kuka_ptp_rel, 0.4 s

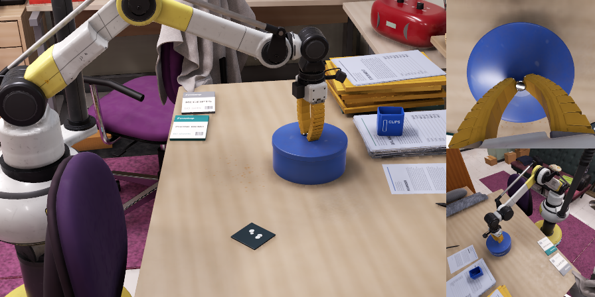R joints -47 54 114 0 90 -15, 523 520 92, 0 0 -100, 88 -48 0, 14. Torso joints 5. Camera 1458 -886 1007, -58 65 -49, 76 65 -3

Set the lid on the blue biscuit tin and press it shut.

PTP_REL {A1 -0.02, A2 0.04, A3 0.09, A4 -0.07, A5 -0.02, A6 -0.03}
GRIP(42.9)
